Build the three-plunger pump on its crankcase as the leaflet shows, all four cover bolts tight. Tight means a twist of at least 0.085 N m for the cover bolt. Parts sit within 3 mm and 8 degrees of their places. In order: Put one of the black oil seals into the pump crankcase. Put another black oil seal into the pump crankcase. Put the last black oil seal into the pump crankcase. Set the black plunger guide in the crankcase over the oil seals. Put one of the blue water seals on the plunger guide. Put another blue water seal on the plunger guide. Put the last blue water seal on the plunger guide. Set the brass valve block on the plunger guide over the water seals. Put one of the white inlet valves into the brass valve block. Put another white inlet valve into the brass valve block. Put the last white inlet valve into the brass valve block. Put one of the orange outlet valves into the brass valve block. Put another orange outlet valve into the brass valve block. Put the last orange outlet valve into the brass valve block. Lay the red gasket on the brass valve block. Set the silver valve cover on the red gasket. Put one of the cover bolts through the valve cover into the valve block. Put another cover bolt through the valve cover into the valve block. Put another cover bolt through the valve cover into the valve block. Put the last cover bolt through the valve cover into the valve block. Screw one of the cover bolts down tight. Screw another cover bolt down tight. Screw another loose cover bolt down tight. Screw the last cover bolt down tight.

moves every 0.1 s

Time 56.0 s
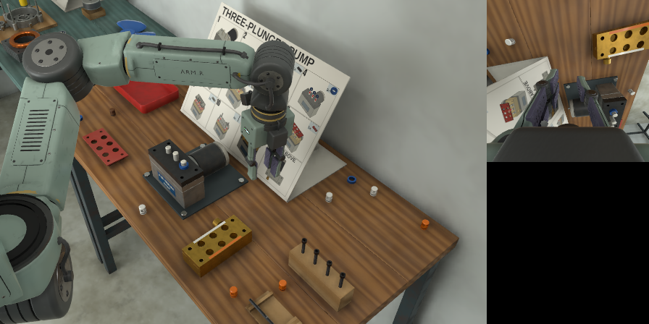C544 R510679428495600508411499453032e424621430

R554509488504507500500e554504497
R554510490503507500500e553505493
R555511493502507500500e553508490
R555511499502506499500e551512488
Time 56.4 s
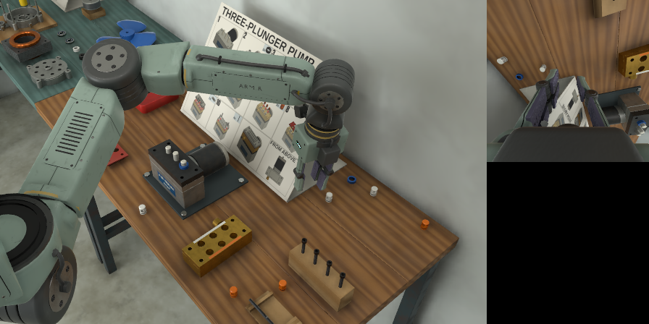C544 R534683424494599512407499463032e448623427

R556511504501507499500e550514485
R552511515500507499500e545515483
R546511525500507499500e541515482
R532510537501507499500
